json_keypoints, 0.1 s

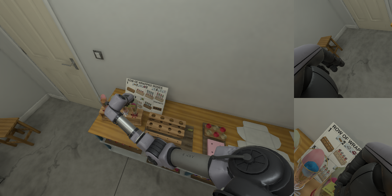R 629 -306 355, 2 -6 -100, 54 -84 6, 0, tips 15 39 125, 21 50 126, 5 50 125, -11 41 62, -27 39 56. L 476 359 333, 0 0 -100, -100 0 0, 96, tips 15 12 123, 26 -105 124, 5 -106 125, -16 -106 122, -40 -102 103. Base. Head -48 52. Camera 210 -56 1024, 41 -46 -79, -74 -67 0
{"right": {"points": [626.6, -298.4, 474.6, 623.3, -297.8, 354.2, 634.2, -314.5, 355.5], "thumb": [14.7, 39.4, 124.9], "index": [20.6, 50.1, 125.6], "middle": [5.0, 50.4, 125.5], "ring": [-11.5, 41.2, 61.7], "little": [-27.3, 38.6, 56.1]}, "left": {"points": [476.1, 358.5, 453.2, 418.2, 358.6, 333.2, 534.2, 358.6, 333.3], "thumb": [15.0, 12.0, 123.1], "index": [25.9, -105.4, 124.4], "middle": [5.0, -106.2, 125.3], "ring": [-16.1, -106.3, 121.7], "little": [-39.7, -102.0, 103.2]}, "base": [0.0, 0.0, 0.000], "head": [-0.839, 0.908]}

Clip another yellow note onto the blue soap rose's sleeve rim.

{"right": {"points": [651.7, -292.9, 469.5, 649.0, -292.0, 349.1, 659.9, -308.7, 350.4], "thumb": [15.4, 44.2, 123.2], "index": [20.7, 46.2, 123.9], "middle": [5.0, 47.7, 123.8], "ring": [-11.4, 41.2, 61.6], "little": [-27.1, 38.1, 56.5]}, "left": {"points": [476.1, 358.6, 453.2, 418.0, 358.6, 333.2, 534.0, 358.7, 333.1]}, "base": [0.2, 0.1, 0.000]}
